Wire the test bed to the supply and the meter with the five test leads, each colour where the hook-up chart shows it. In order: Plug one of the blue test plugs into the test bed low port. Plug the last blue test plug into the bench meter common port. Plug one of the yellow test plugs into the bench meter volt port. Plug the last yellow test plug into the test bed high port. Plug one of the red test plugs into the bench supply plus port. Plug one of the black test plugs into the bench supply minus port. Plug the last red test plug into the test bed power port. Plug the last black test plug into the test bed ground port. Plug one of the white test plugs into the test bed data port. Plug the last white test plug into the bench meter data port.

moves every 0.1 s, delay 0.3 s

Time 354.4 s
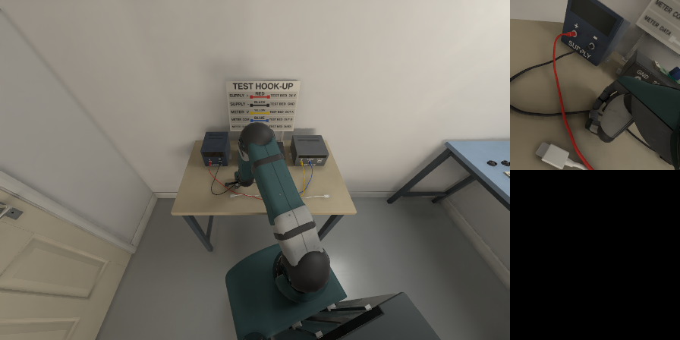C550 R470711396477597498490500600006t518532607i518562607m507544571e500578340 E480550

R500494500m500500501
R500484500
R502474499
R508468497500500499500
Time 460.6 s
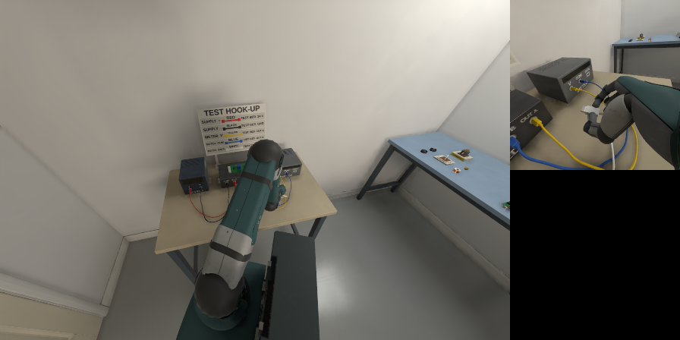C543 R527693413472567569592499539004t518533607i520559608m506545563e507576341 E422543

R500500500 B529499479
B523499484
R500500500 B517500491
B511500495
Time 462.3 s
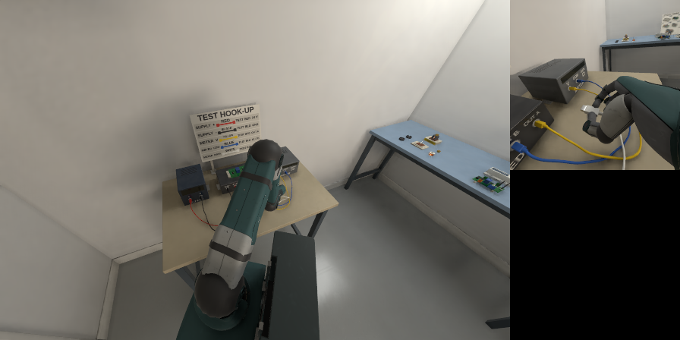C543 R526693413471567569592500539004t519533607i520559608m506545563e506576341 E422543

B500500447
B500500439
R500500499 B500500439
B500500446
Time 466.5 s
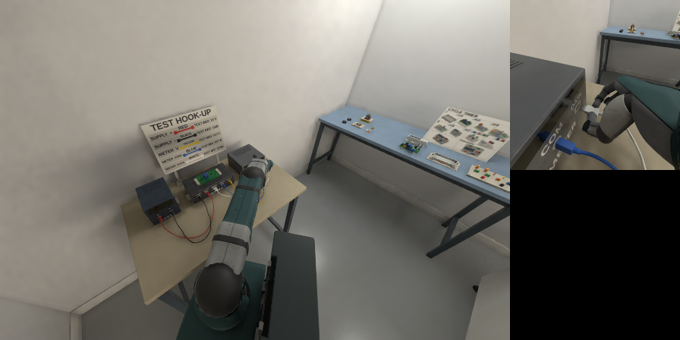C543 R513704473460580544579507560004t520532607i520559608m506545563e497615357 E422543

R498500503
R497499503500500500500
R496498503
R496499503
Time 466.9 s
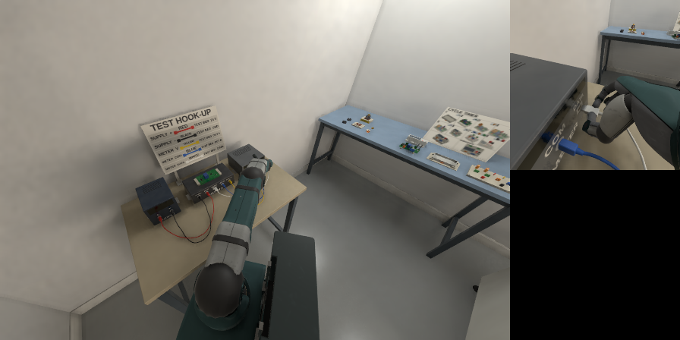C543 R512703474459580544579507561004t520532607i520559608m506545563e496616357 E422543

R497499502500500500500
R498499502
hold
hold
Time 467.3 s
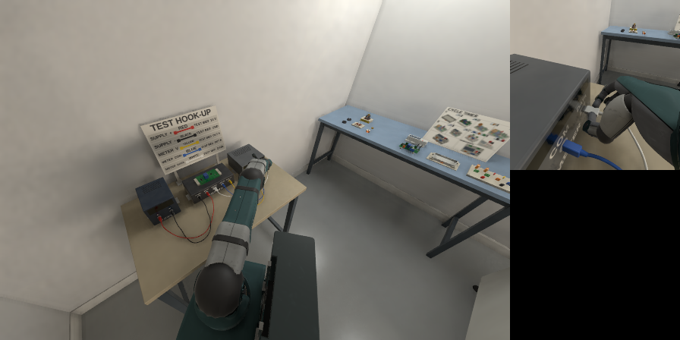C543 R511703475459580544579508561004t519533607i520559608m506545563e496617358 E422543

hold
hold
hold
hold
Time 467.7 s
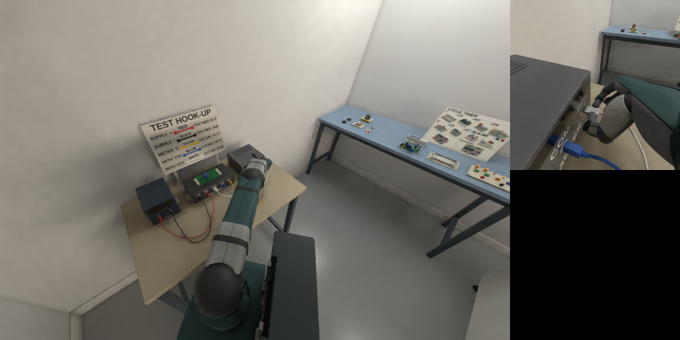C543 R511703475459580544579508561004t519533606i520559608m506545563e496617358 E422543

hold
hold
hold
hold
hold
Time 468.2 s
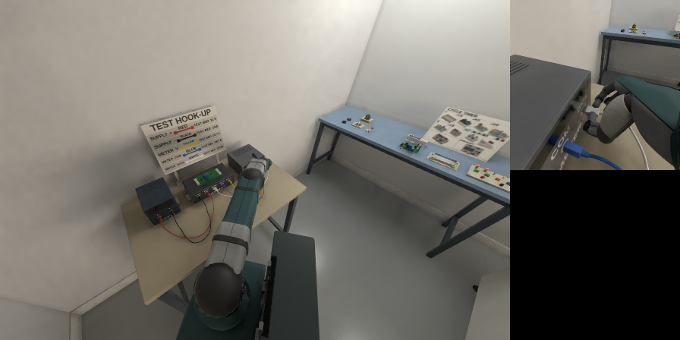C543 R511703475459580544579508561004t519533606i520558607m506545563e496617358 E422543

hold
hold
hold
hold
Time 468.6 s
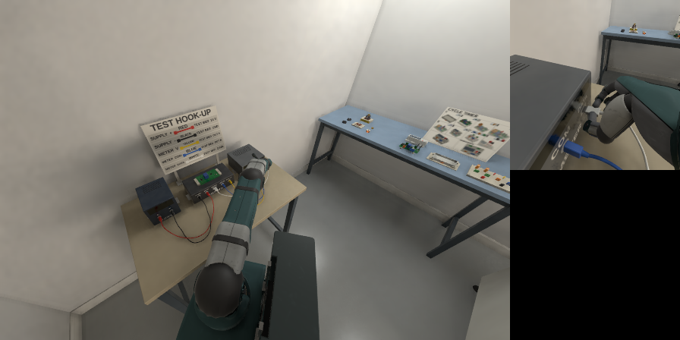C543 R511703475459580544579508561003t519533606i520558607m506545563e496617358 E422543

hold
R498500501
R497500503
R495500505500499500500
R494501506t501515492
R494502507
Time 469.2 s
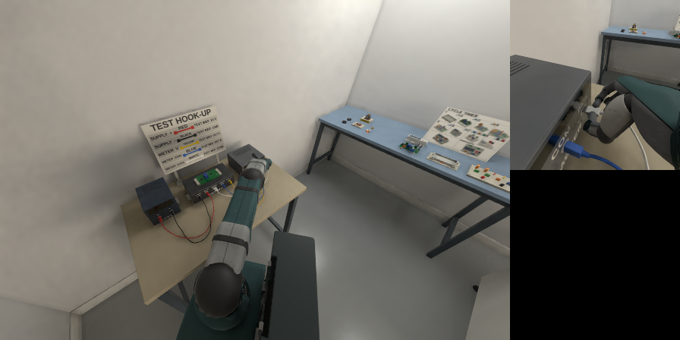C543 R511703476459580544579508561003t519534606i520558607m506545563e495618358 E422543

R493502507
hold
R496502505
R497501504500500500500
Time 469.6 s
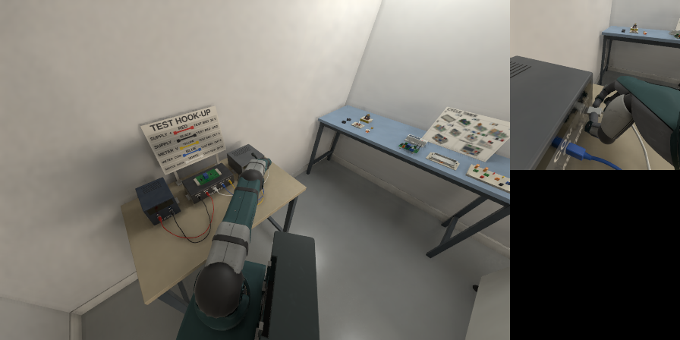C543 R510702477458580544579508561003t516534605i520559607m506545563e495619358 E422543

hold
hold
hold
R498501501t502508497i500491496
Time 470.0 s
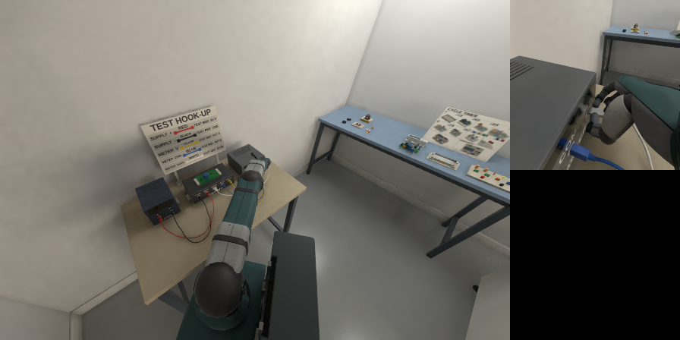C543 R509703478458580544579508561003t515534605i520560608m506545563e494620358 E422543

R499501500t499500500i500499500
Rt500497501i500502500
R500502499t500495501i500504500
R503502497t501494499i499508500m500499503
R507501495500501500500t502494500i499508499m500499506
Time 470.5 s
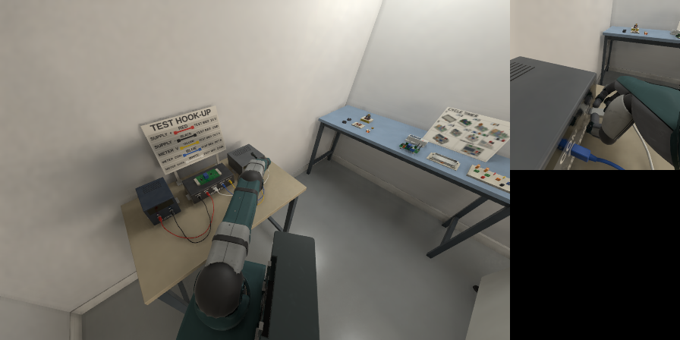C543 R509703478458580544579508561004t514534605i519560608m506545563e495620358 E422543

R508500495i498504499m500500506
R506501495500500499500t502498501m500500506
R503500497i499499500m500499505
Rm500499504
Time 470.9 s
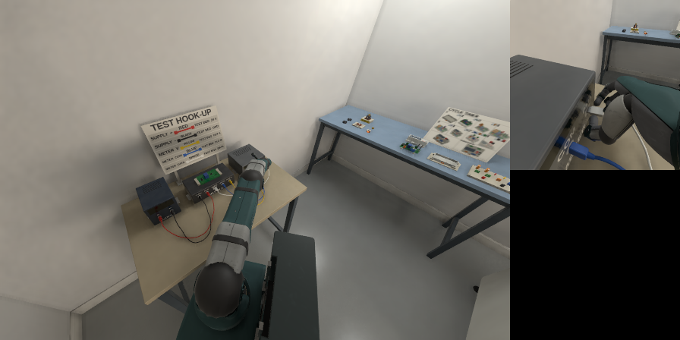C543 R511703477459580544579508561013t515528605i519568608m506544566e495619358 E422543

Rt501500500
hold
hold
Rm500500501
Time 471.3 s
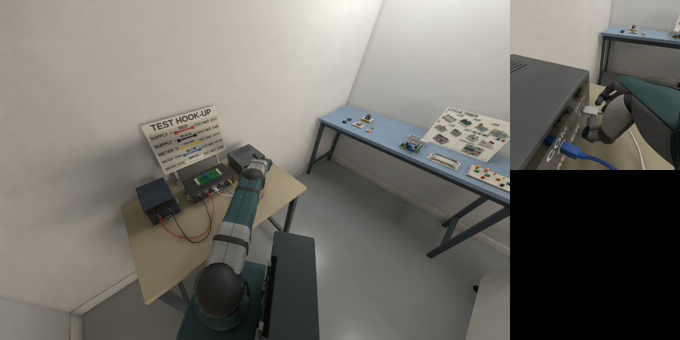C543 R512703475459580544579507561015t516526606i517569608m506544573e496617357 E422543

R498500500
hold
hold
hold
hold
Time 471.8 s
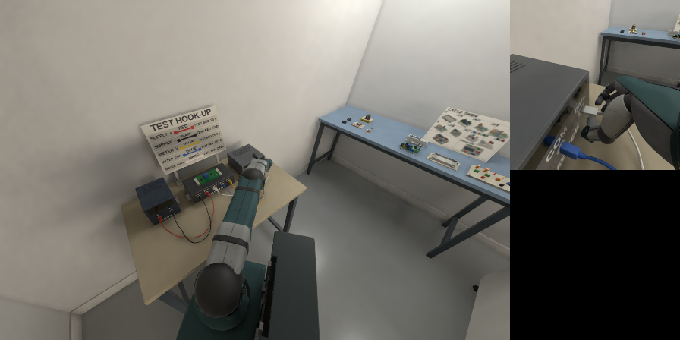C543 R512703475459580544579507561015t517526606i517569608m506543574e496617357 E422543

R499502500502500499500t500501500i500499500
R499503500505500499500t500504499i500496499m500500498
R499503500507499498500t501507498i501493498m500500497
R500503501506499498500t501509497i501491496m500500497
R500502501504500499500i501494498m500500497
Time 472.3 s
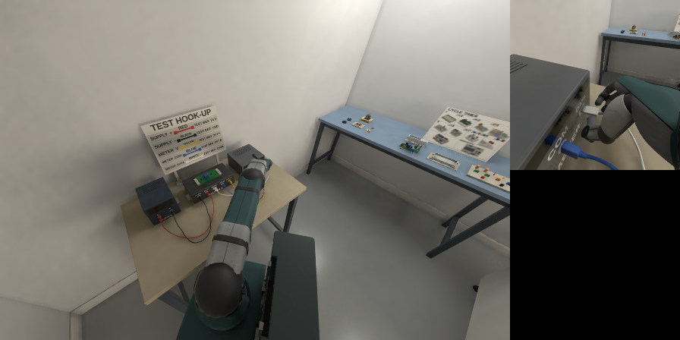C543 R512704475460580545579506561015t517526606i517568608m506543574e496617357 E422543

R500501500t499496501i499504502m500500503
R500500500500500500500t500495502i499505503m500500502
Rt500494503i499505503m500500502
Rt500498502i500502501m500500502
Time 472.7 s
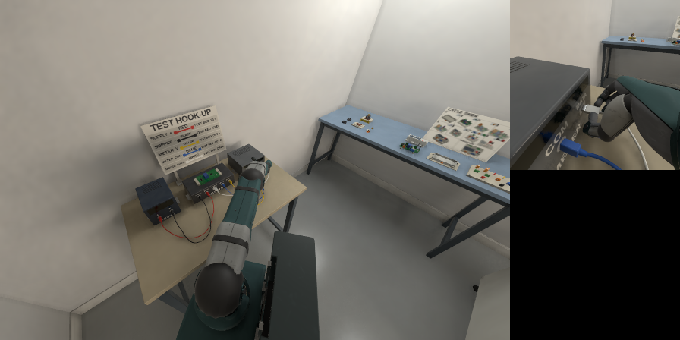C543 R512705476461577551579499562005t518533604i518562606m507544570e496618357 E422543

Ri500500499
Rt500501499i500499499
Rt500501499
hold
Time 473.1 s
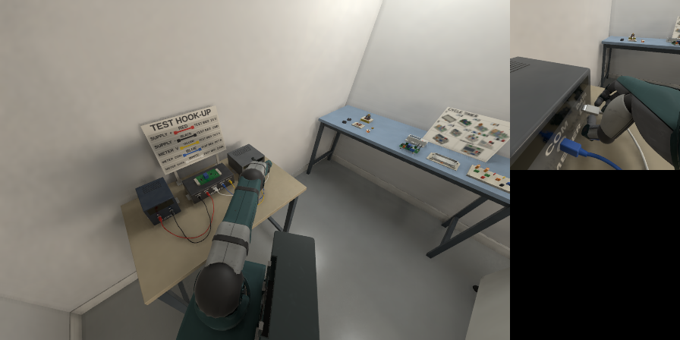C543 R512705476461577551579499562012t518528607i517566608m507543574e496618357 E422543

hold
hold
R501500500
hold
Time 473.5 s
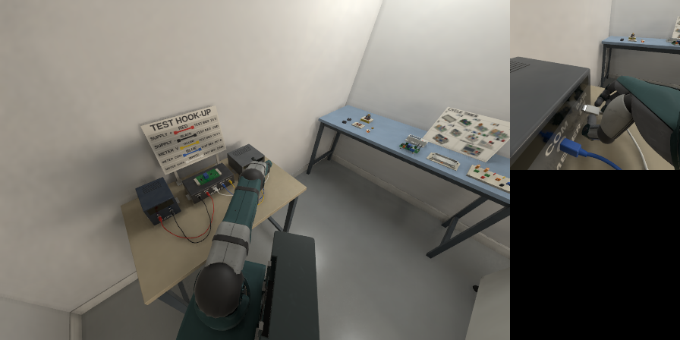C543 R512705476461577551579499562011t518528606i517566608m507543575e496618357 E422543

hold
hold
hold
hold
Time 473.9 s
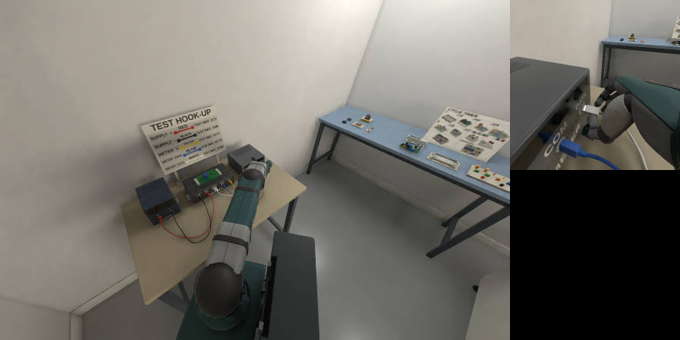C543 R512705476461577551579499562011t518528606i517566608m507543575e496618357 E422543

hold
hold
Rt500504500i500495500
hold
Rt500504500i501495500
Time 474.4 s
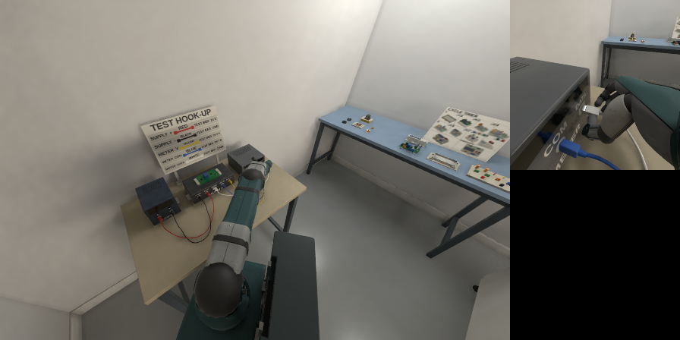C543 R512705476461577551579499562011t518528606i517566608m507543575e496618357 E422543

Rt500501500i501495500
Rt500497500i500498500
Rt500499499i500499499m500500499
Rt500503498i500498498m500500497
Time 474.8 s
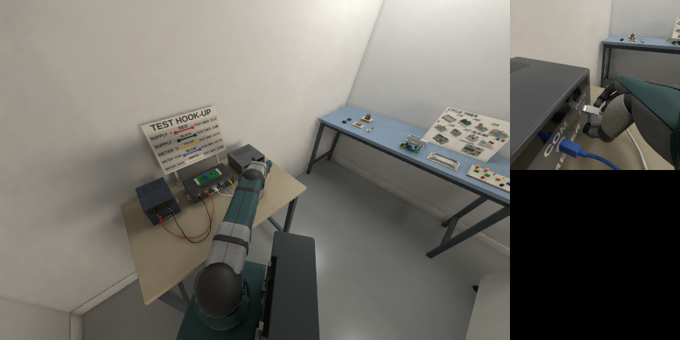C543 R512705476461577551579499562005t517532606i518561608m507543575e496618357 E422543

Rt501505498i501496498
Ri501496498m500500497
Rt501505499i501494498m500500497
Rm500500497
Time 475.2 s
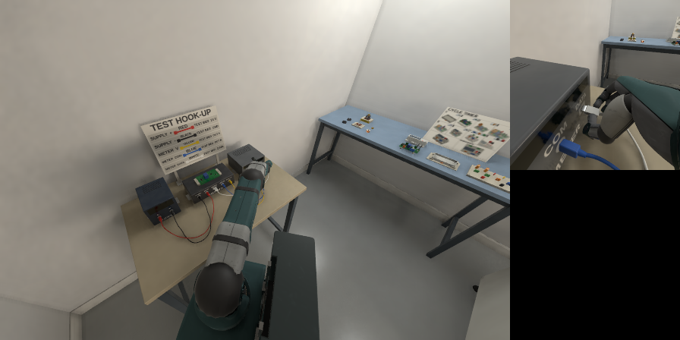C543 R512705476461577551579499562005t517532606i518559607m507543573e496618357 E422543

Rm500500497
Rm500500497
hold
Rm500500497
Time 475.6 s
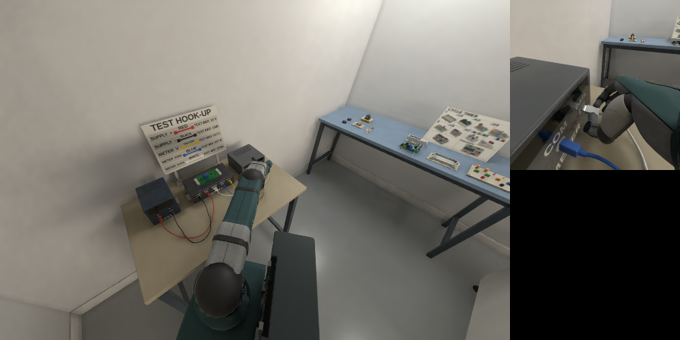C543 R512705476461577551579499562004t518532606i518559608m507543569e496618358 E422543

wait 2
R499499500m500501498
R498498500
R498498500
R498498500
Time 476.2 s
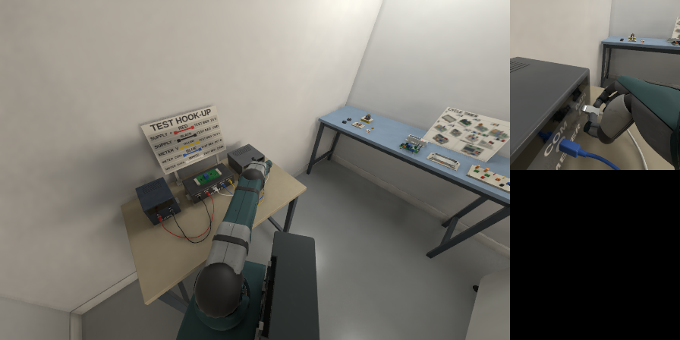C543 R512705476461577551579499562004t518532606i518559608m507544565e496618358 E422543

hold
hold
hold
hold
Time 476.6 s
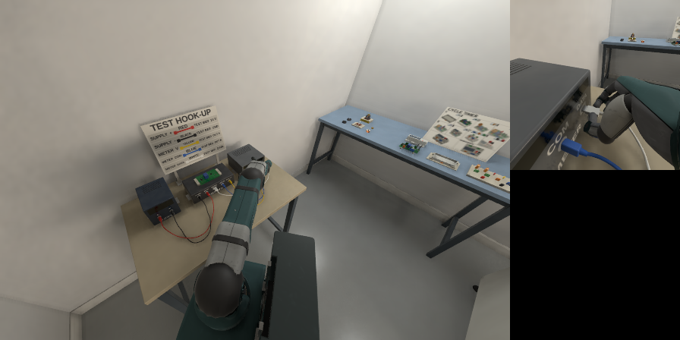C543 R511704476461577551579499562004t518533606i518559608m507544563e496617358 E422543

R499500500t500506497i501492496
Rt501511494i503488493m500500501
R498500499t501514493i503485491
Rm500501500
R496499501t501515492i501484490
R496499502500499500500
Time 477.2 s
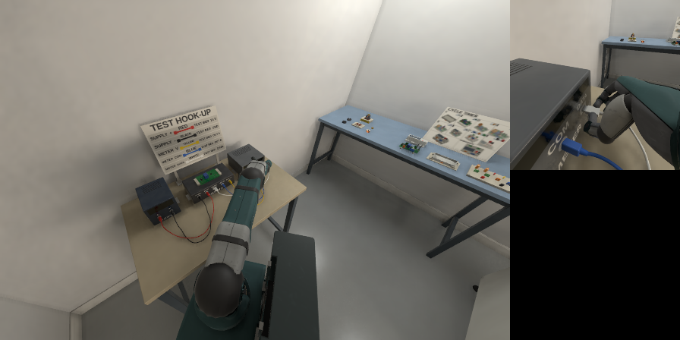C543 R511704475461577551579499562004t518533606i520559608m507544564e496616357 E422543

R495500503m500500499
R495500505
R494500506
R494500506
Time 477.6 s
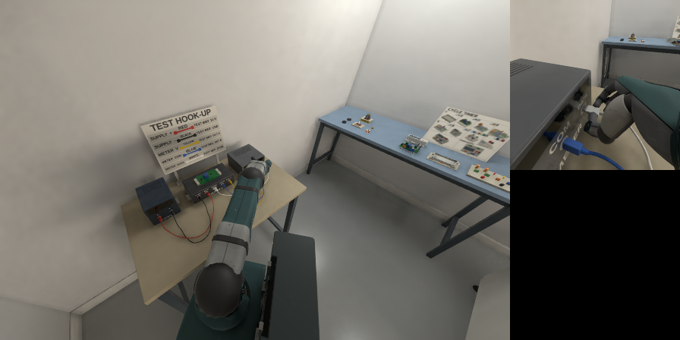C543 R510704476461577551579499562004t518533606i518560608m507545563e495616358 E422543

hold
R496500502
hold
hold
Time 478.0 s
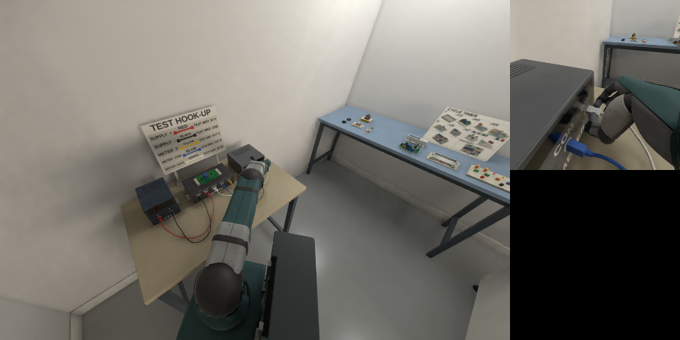C543 R509704477460576551578499562004t517533606i518560608m507545563e495618358 E422543

R499500499
R500501497t502511495i503487494
R500501497t501504498i501495498
Rt499499500i499501500
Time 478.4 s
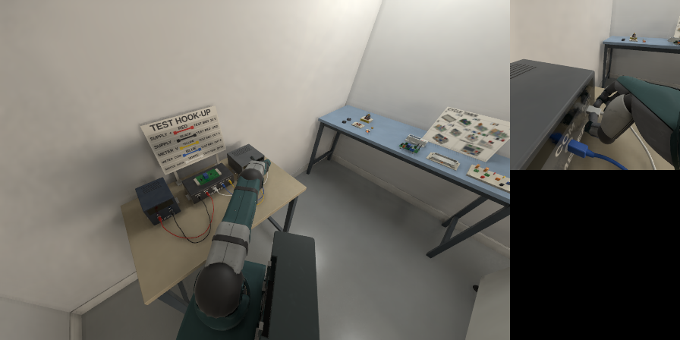C543 R509703477460576551578499562004t517533606i518560608m507545563e495617358 E422543

Rt499496501i498503499
R500501499t499494501i499504499
R501501499t499492501i498508499m500499505
Rm500498507
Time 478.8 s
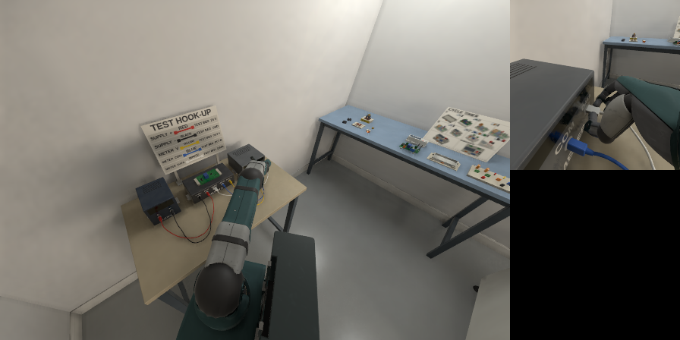C543 R510704476461577551578499562006t517533606i518562608m507545563e495617358 E422543

Rt500497499i499504500m500498507
R502499499i500499500m500500506
R504493495500501500500i500499500m500500503
R507486491m499501504
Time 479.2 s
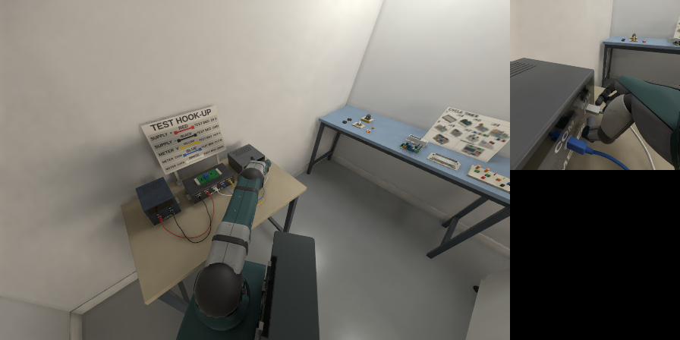C543 R510704476461577551578499562016t517525607i517570608m507543568e495617358 E422543

R509480488500502500500
R511478485500502500500t499494501i499506500m500500502
R515473481500503500500t498492501i499509500
R518468477500503500500t498492501
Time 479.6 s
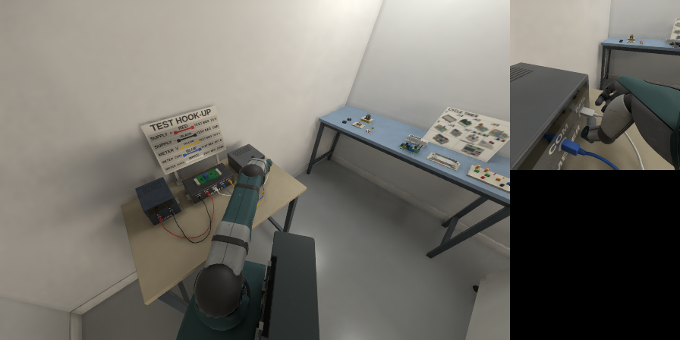C543 R512700473461577551579499561016t517525606i517569608m506544573e496612357 E422543

R518467475499503500500t500496500
R518469476499503500500
R514477482499503500500
R509485488
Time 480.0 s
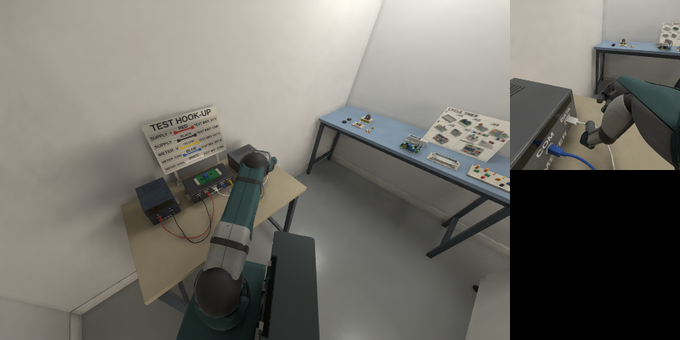C543 R519687465464576554582498558028t515517607i516577608m506543575e499596353 E422543

R505493494500501500500
hold
hold
hold
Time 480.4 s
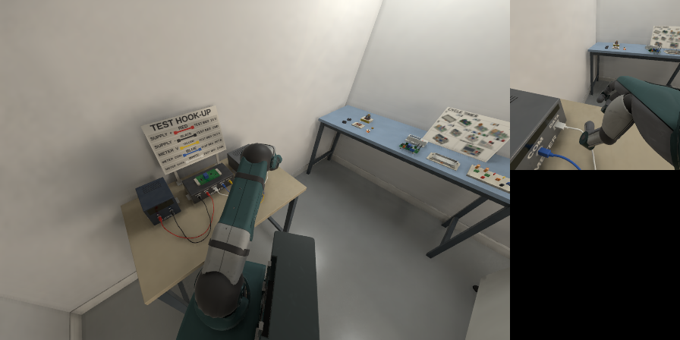C543 R525678458466577554584499555029t516517607i516578608m506543575e501583348 E422543

hold
hold
hold
hold
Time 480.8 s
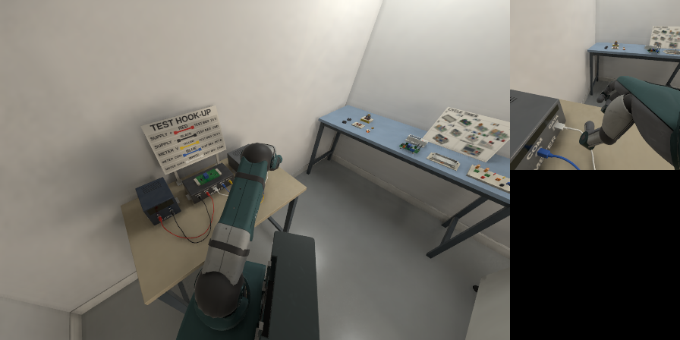C543 R525678457466576555584499554029t516517607i516578608m506543575e501583347 E422543

hold
hold
hold
hold
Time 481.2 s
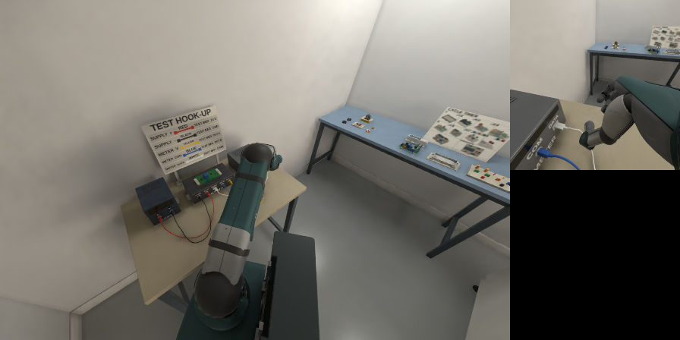C543 R525678457466576555584499554029t516517607i516578608m506543575e501583347 E422543

done
